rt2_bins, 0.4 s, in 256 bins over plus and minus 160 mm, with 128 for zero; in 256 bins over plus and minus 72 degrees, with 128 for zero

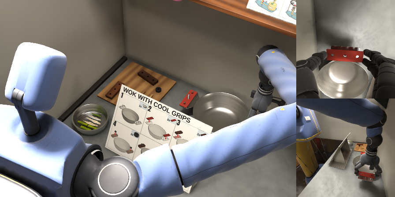R 818 -465 128, 0 0 -100, -100 9 0, 106, tips 0 -67 177, 15 62 178, -15 62 178. Base. Camera -450 -597 1549, 61 31 -73, 44 -90 -1

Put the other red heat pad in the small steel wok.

0 128 128 127 128 128 128 102 128 128 128 128 128 128 128 128 128 128 128 128
